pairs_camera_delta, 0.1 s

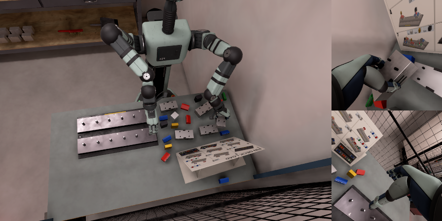R -62 68 1011, -8 41 91, 19 90 -39, 81, tips 13 -10 103, 18 89 104, 3 90 105, -11 90 102. L 357 49 1259, -8 42 91, -98 -19 -1, 50, tips 14 -7 105, 17 -69 105, 3 -69 106, -11 -69 102. Base. Camera 2129, 8 -41 -91

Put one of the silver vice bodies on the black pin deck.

R: position x=+0 y=+0 z=+0 | L: position x=-45 y=+20 z=-33 rotation rx=-0.7 ry=+3.9 rz=+8.6 grip=-15 thumb thumb_x=-1 thumb_y=-34 thumb_z=-8 index index_x=+0 index_y=+20 index_z=-4 middle middle_x=+1 middle_y=+12 middle_z=-3 ring ring_x=+1 ring_y=+6 ring_z=-1 | base forward=+0 left=+0 turn_left=+0.0
